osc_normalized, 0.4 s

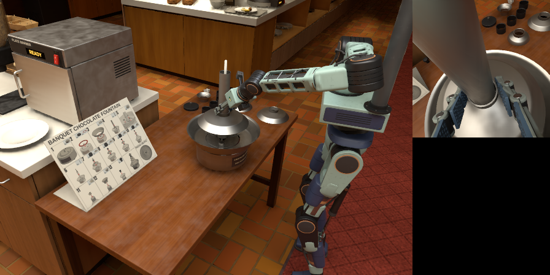R 477 109 256, 53 -47 -71, -67 -74 0, 52. Base. Camera 151 1313 923, 27 -80 -54, -95 -33 1

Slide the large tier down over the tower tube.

[-0.002, -0.003, -0.062, 0.000, 0.000, 0.000, 0.44, 0.000, 0.000, 0.000]
